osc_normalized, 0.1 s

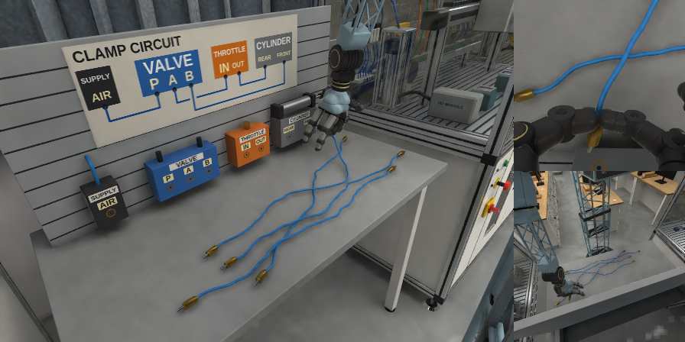R 495 -563 73, 14 -3 -99, 27 96 1, 0, tips 0 -13 159, 30 94 176, 0 9 161, -30 96 176. Base. Camera 60 429 555, 54 -67 -51, -80 -59 -6

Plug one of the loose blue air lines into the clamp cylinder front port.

[0.015, 0.002, -0.005, 0.000, 0.005, 0.035, 1.00, 0.000, 0.000, 0.000, 0.000, 0.000, 0.000, 0.000, 0.000, 0.000, 0.000, 0.000, 0.000, 0.000, 0.000, 0.000]
